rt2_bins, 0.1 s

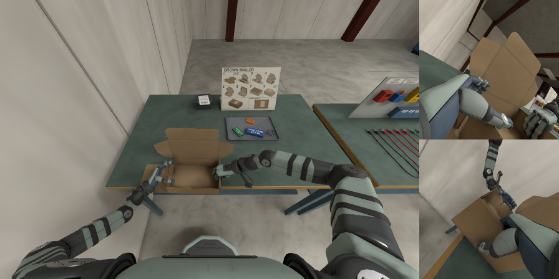R 432 -46 891, 5 21 -98, 1 98 21, 8, tips 13 26 105, 18 47 106, 3 47 106, -11 49 102. L 440 178 946, 13 -99 5, -95 -14 -27, 76, tips 16 5 104, 18 -84 105, 3 -83 105, -10 -85 101. Base. Head 0 50. Camera 128 0 1558, 64 0 -77, 0 -100 0

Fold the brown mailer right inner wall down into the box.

0 128 128 128 128 128 128 255 129 139 123 127 122 125 129 127 126 128 126 128 128 128 128 128 128 128 4 127 128 128 128 128 128 128 128 128 128 128 128 128 128 128 128 128
